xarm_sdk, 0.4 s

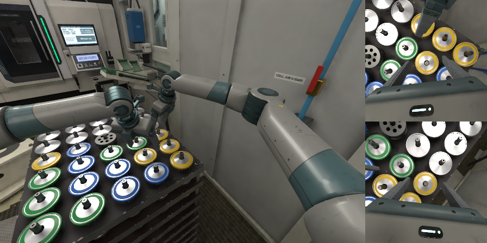R 786 -75 138, 24 26 -94, 75 -66 1, 108. L 649 1 139, 32 -16 -93, -46 -89 0, 108. Base. Camera 143 -24 559, 82 -23 -53, -27 -96 0
right.set_servo_cartesian([785.8, -75.5, 138.1, 179.5, -20.5, 48.9])
right.set_gripper_position(720)
left.set_servo_cartesian([649.3, 1.1, 139.3, -179.9, -21.0, -27.7])
left.set_gripper_position(718)
base.move(0.0, 0.0, 0.0)

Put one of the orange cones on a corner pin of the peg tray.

right.set_servo_cartesian([757.2, -115.9, 157.1, 178.7, -23.9, 30.5])
left.set_servo_cartesian([657.4, -0.8, 158.5, -180.1, -24.5, -27.6])
base.move(0.0, 0.1, 0.0)
